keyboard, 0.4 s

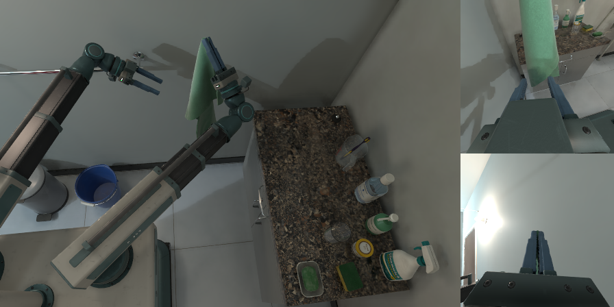R -21 639 684, -48 -59 65, 63 28 72, 3. L -212 904 721, 85 53 -8, -10 0 -100, 45. Camera 2075, 7 90 44, 100 -7 0

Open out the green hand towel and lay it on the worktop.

R> x2
